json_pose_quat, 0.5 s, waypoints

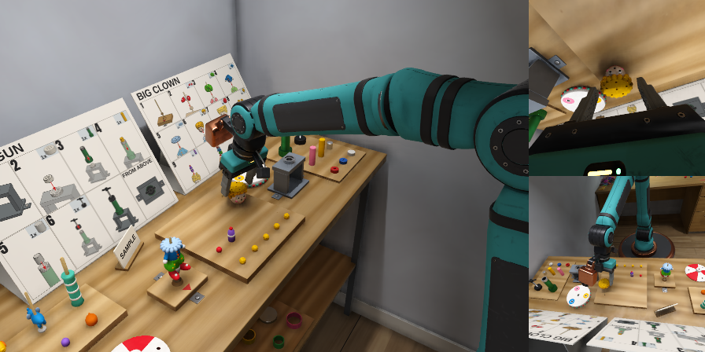R 774 17 54, 33 1 -95, -5 100 0, 69. Camera 50 528 645, 65 -54 -54, -64 -77 -1
{"arm": {"position": [0.774, 0.017, 0.054], "rotation": [0.165, -0.026, 0.986, 0.002], "gripper": 0.069}}

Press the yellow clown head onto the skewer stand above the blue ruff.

{"arm": {"position": [0.778, 0.017, 0.042]}}
